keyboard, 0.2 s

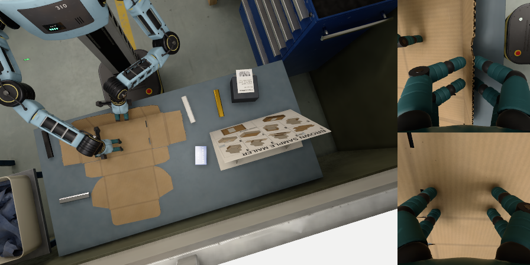R -421 1091 61, 0 100 0, 96 0 28, 76, tips 19 -46 131, 19 47 131, -19 45 131, -19 -46 131. L -353 1034 217, -19 95 -24, -18 21 96, 7, tips 19 18 127, 19 -5 124, -19 -5 124, -19 17 128. Base. Camera 1110, 0 99 13, 100 0 0

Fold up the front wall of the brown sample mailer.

R> f1 s1 x2 thumb 0 -1 0 L> d2 r1 s11 i5 q2 j1 x7 thumb 0 1 3 index 0 -5 6 middle 0 -5 6 ring 0 5 6
